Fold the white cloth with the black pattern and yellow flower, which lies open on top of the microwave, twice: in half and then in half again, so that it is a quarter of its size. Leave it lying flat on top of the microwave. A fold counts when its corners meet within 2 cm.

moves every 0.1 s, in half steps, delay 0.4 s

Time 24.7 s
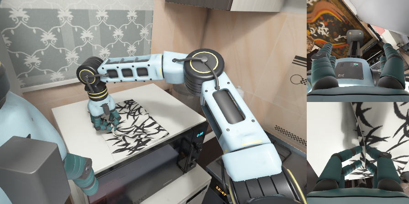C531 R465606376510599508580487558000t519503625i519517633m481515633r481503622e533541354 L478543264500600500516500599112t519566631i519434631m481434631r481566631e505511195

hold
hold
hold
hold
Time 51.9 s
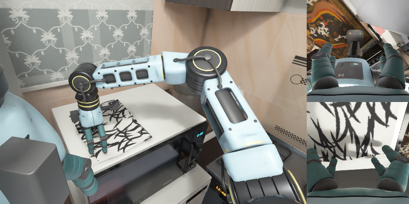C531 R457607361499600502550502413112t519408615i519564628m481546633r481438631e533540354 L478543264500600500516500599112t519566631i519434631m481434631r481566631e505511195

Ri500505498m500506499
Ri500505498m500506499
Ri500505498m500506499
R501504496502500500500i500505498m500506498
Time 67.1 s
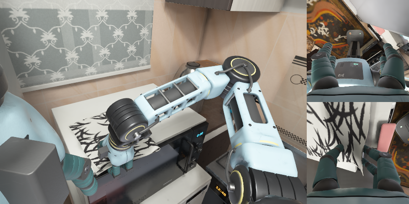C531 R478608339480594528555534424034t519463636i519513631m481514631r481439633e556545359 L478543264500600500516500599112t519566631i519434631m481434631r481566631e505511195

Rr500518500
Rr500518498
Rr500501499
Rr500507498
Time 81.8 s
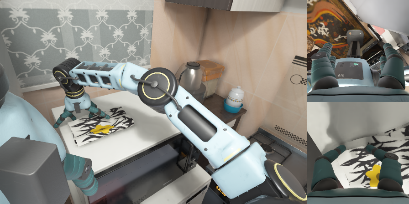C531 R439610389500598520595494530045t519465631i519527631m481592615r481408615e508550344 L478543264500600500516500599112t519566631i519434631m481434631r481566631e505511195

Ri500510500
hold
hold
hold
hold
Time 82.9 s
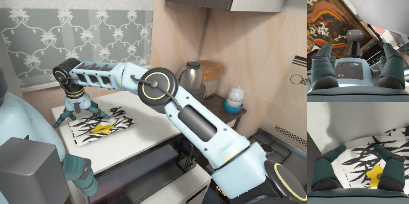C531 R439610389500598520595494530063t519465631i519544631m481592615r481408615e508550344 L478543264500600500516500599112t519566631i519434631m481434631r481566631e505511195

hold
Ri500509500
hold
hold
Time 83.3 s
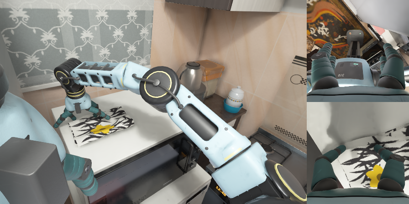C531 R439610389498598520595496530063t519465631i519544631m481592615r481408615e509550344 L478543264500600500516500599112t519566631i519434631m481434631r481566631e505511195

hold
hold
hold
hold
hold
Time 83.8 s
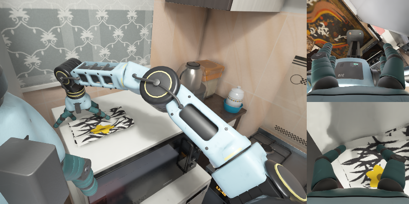C531 R439610389498598520595496530070t519465631i519551632m481592615r481408615e509550344 L478543264500600500516500599112t519566631i519434631m481434631r481566631e505511195

hold
R503504497500500502500
R503504497497500503500
hold
R505504497
R505504497500500500500
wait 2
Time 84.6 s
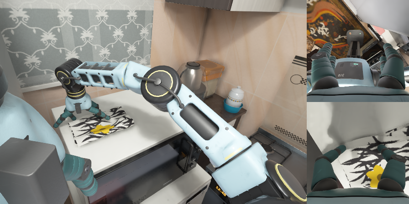C531 R439610389497598519595497530071t519466631i519553632m481592615r481408615e510550345 L478543264500600500516500599112t519566631i519434631m481434631r481566631e505511195

R503504497
hold
hold
Ri500506500
Ri500505500
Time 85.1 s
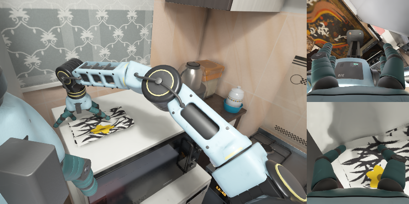C531 R439610389497598519595497530071t519466631i519553631m481592615r481408615e510549345 L478543264500600500516500599112t519566631i519434631m481434631r481566631e505511195

hold
Ri500505500
Ri500505500
Ri500505500
Ri500505499
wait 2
R503500497502500492500
R503496497503500484500
R503486497
R501474496504500491500
R503456497i500501500
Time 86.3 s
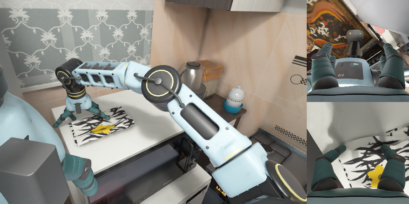C531 R439610389497598519596497529079t519466631i519561631m481592615r481408615e509550345 L478543264500600500516500599112t519566631i519434631m481434631r481566631e505511195

R507440497
R516434501
R523438507500500500500
R521456507
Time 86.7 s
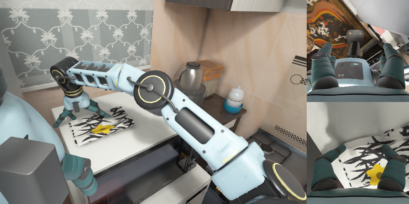C531 R439609389503598521595491529081t519465631i519562631m481592615r481408615e506551342 L478543264500600500516500599112t519566631i519434631m481434631r481566631e505511195

hold
hold
hold
hold
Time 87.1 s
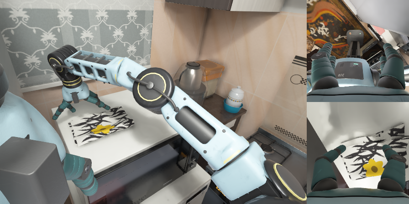C531 R440598390503598521595490529082t519465631i519563631m481592615r481408615e506548341 L478543264500600500516500599112t519566631i519434631m481434631r481566631e505511195

hold
hold
Rt500508500i500505499m500496504
Ri500512495m500487510
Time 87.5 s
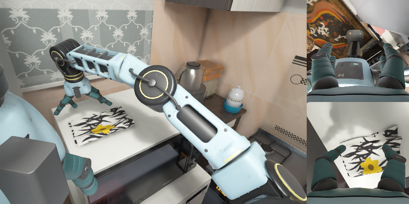C531 R441596391503598521595490529082t519465631i519563631m481592615r481408615e506548341 L478543264500600500516500599112t519566631i519434631m481434631r481566631e505511195

Ri500516492m500485511
Ri500516491m500485510
Ri500514492m500484509
Ri500510494m500484508
Ri500507495m500487505
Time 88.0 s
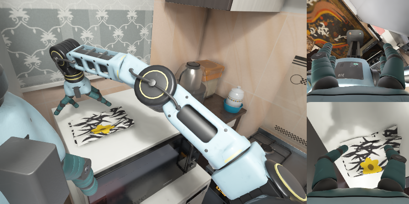C531 R441596391503598521595490529082t519472631i519570629m481586620r481408615e506548341 L478543264500600500516500599112t519566631i519434631m481434631r481566631e505511195

Ri500507495m500490503
Rm500493502
Ri500504497m500493501
Ri500503498m500493501
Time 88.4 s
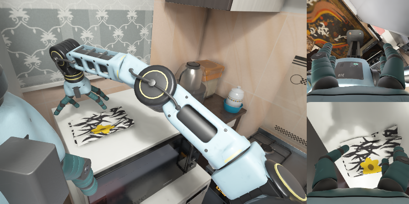C531 R441596391504598521595490529096t519473631i519585620m481568631r481408615e506548341 L478543264500600500516500599112t519566631i519434631m481434631r481566631e505511195

Rm500494501
Rm500493500
Rm500493500
R509500498498504500500m500494500
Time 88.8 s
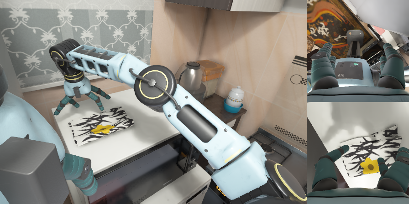C531 R441596391504598521595490529101t519473631i519591616m481559633r481408615e506548341 L478543264500600500516500599112t519566631i519434631m481434631r481566631e505511195

R526502512491522504500m500494500
R547504527481542510500m500494499
R567508541474560515500m500494499
R579508550470570516500m500494499
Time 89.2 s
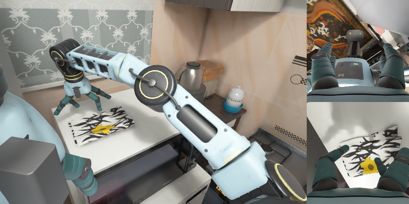C531 R441596391504598521595490529103t519473631i519593615m481551634r481408615e506548341 L478543264500600500516500599112t519566631i519434631m481434631r481566631e505511195

R587510551468576518500m500494499
R589510552468578518500m500494499
R590510550468580518500m500494498
R588510548468578516500e524542530
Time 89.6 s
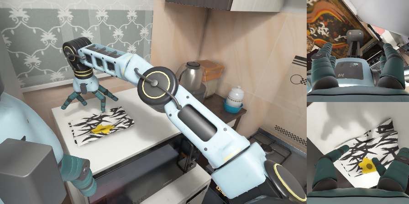C531 R448597396502599511600497508103t519473631i519593615m481544633r481408615e508550344 L478543264500600500516500599112t519566631i519434631m481434631r481566631e505511195

R579510542470570514500m500497499e523540525
R567508533475558513500e528524520
R547508518484538509500e528502520
hold
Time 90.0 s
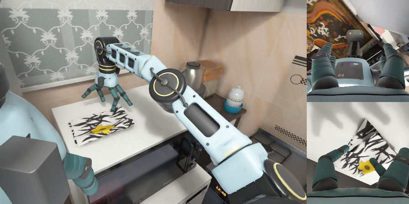C531 R462598406491599491591505460103t519473631i519593615m481537631r481408615e516555351 L478543264500600500516500599112t519566631i519434631m481434631r481566631e505511195

hold
R508500493
hold
hold
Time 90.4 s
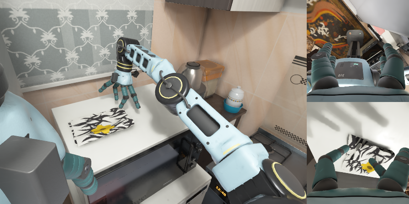C531 R470599411482597484578504438103t519473631i519593615m481536631r481408615e520557355 L478543264500600500516500599112t519566631i519434631m481434631r481566631e505511194

hold
R505514495
R503526497
R503538495
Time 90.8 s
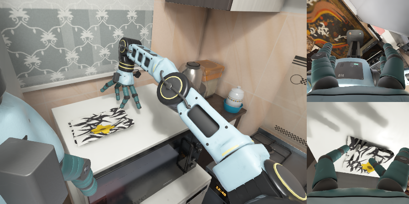C531 R470599411482597484577504437103t519473631i519593615m481536631r481408615e521557355 L478543264500600500516500599112t519566631i519434631m481434631r481566631e505511195

R503540495
R504536493
R505530495
R503524495
R503520495
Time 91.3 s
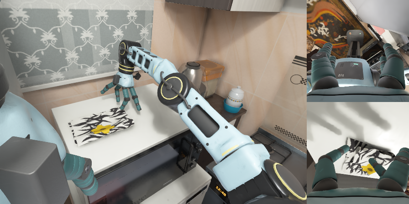C531 R470602411482597484577504437103t519473631i519593615m481536631r481408615e521557355 L478543264500600500516500599112t519566631i519434631m481434631r481566631e505511195

hold
hold
R506504493
hold
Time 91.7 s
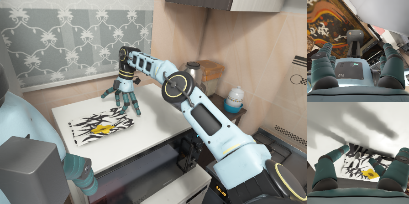C531 R470608411482597484577504437103t519473631i519593615m481536631r481408615e524557356 L478543264500600500516500599112t519566631i519434631m481434631r481566631e505511195

hold
hold
hold
Rm500493500
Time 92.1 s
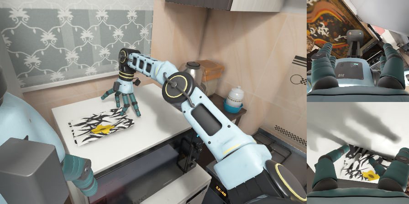C531 R470609411482597484577504437103t519473631i519593615m481536631r481408615e524557357 L478543264500600500516500599112t519566631i519434631m481434631r481566631e505511195

Rm500489500
Rm500489500
Rm500489500
Rm500492500
hold
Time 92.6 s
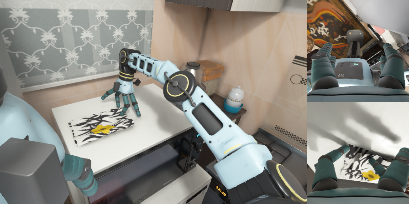C531 R470609411482597484577504437103t519473631i519593615m481535631r481408615e525556357 L478543264500600500516500599112t519566631i519434631m481434631r481566631e505511195

hold
hold
hold
R504504493508502493500
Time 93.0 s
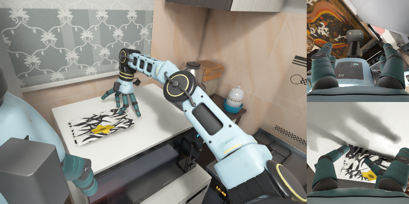C531 R470609411482597484577504437103t519473631i519593615m481522631r481408615e525556357 L478543264500600500516500599112t519566631i519434631m481434631r481566631e505511195

R502506492513502486500
R502506492513502486500
hold
R503504495
hold
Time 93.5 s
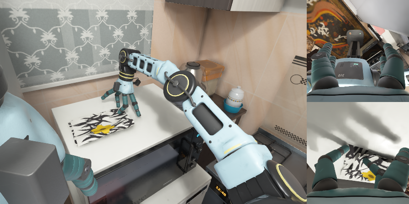C531 R470609411483598486577504437103t519473631i519593615m481520631r481408615e526554357 L478543264500600500516500599112t519566631i519434631m481434631r481566631e505511195

hold
R505504495500500500500
Rm500493500
Rm500492501
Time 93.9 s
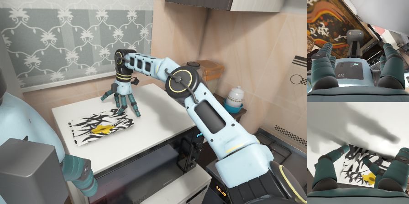C531 R470609411488599491577504436103t519473631i519593615m481520631r481408615e526553356 L478543264500600500516500599112t519566631i519434631m481434631r481566631e505511195

Rm500492501
Rm500492500
hold
hold
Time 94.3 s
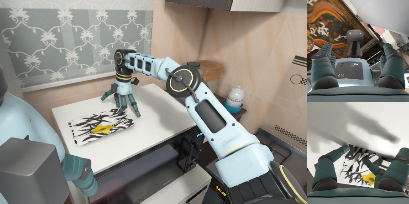C531 R470609411487599491577504437103t519473631i519593615m481516631r481408615e526552356 L478543264500600500516500599112t519566631i519434631m481434631r481566631e505511195

hold
hold
hold
hold
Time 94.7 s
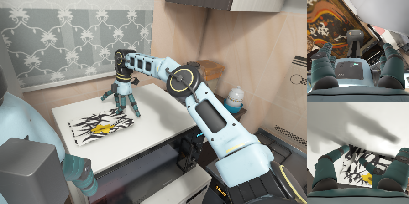C531 R470609411487599491577504437103t519473631i519593615m481510632r481408615e526552356 L478543264500600500516500599112t519566631i519434631m481434631r481566631e505511195

R505502497488506508500
R504500499478510516500
R504500499480510516500
R505500497487506512500
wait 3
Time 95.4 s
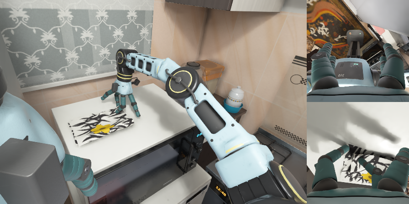C531 R470609411484598487576504435103t519473631i519593615m481508631r481408615e525555357 L478543264500600500516500599112t519566631i519434631m481434631r481566631e505511195

Rm500508499
Rm500507499
Rm500508499
Rm500510500
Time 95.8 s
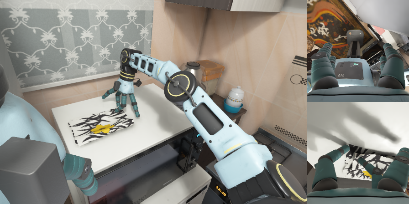C531 R470609411479596483574504433103t519474631i519593615m481508631r481408615e525557357 L478543264500600500516500599112t519566631i519434631m481434631r481566631e505511195

Rm500511501
Rm500512501
hold
hold
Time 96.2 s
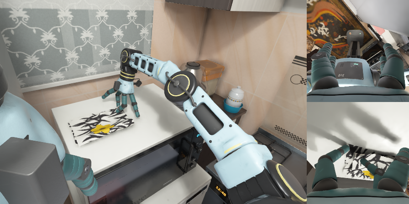C531 R470609411479596483574504433103t519473631i519593615m481514630r481408615e525557357 L478543264500600500516500599112t519566631i519434631m481434631r481566631e505511195

hold
R502506492508504490500
R498506491516508483500
R500506492516508483500
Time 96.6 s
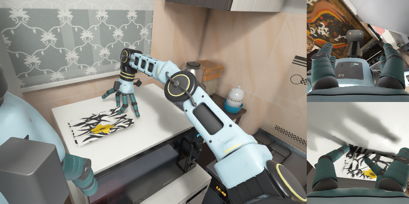C531 R470609411479596483574504433103t519473631i519593615m481526631r481408615e525557357 L478543264500600500516500599112t519566631i519434631m481434631r481566631e505511195

R502506492
R503504495505502495500
hold
hold
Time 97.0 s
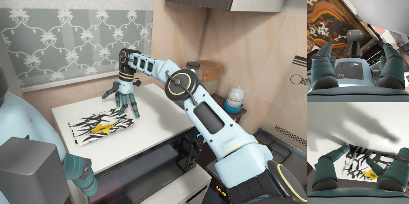C531 R470609411483598488572504431103t519473631i519593615m481528631r481408615e526553356 L478543264500600500516500599112t519566631i519434631m481434631r481566631e505511195

hold
Rm500492500
Rm500491501
Rm500491501
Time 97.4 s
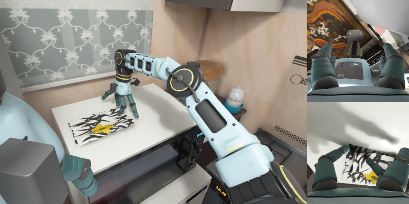C531 R469609411486599491571504430103t519473631i519593615m481528631r481408615e526552356 L478543264500600500516500599112t519566631i519434631m481434631r481566631e505511195

Rm500490500
Rm500490499
hold
hold
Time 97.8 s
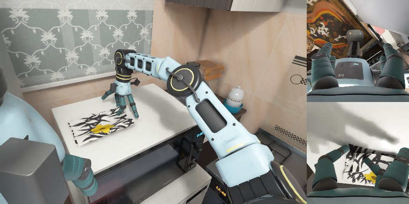C531 R470609411486599492571504430103t519473631i519593615m481522632r481408615e527552356 L478543264500600500516500599112t519566631i519434631m481434631r481566631e505511195

hold
hold
Rm500508499
hold
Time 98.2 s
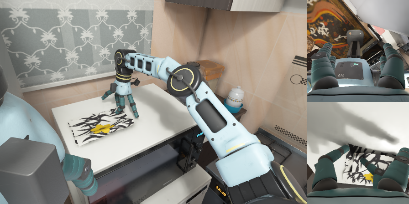C531 R470609411486599491571504430103t519473631i519593615m481513631r481408615e527552356 L478543264500600500516500599112t519566631i519434631m481434631r481566631e505511195

Rm500509500
Rm500511500
hold
hold
hold
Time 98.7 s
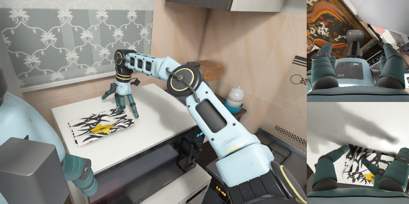C531 R470609411486599491571504430103t519473631i519593615m481517631r481408615e527552356 L478543264500600500516500599112t519566631i519434631m481434631r481566631e505511195

hold
hold
R503504495503498497500
R503506495506496493500
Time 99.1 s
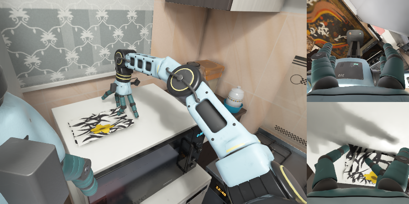C531 R470609411486599492571504430103t519473631i519593615m481527631r481408615e527552356 L478543264500600500516500599112t519566631i519434631m481434631r481566631e505511195

hold
hold
hold
hold
Rm500492500
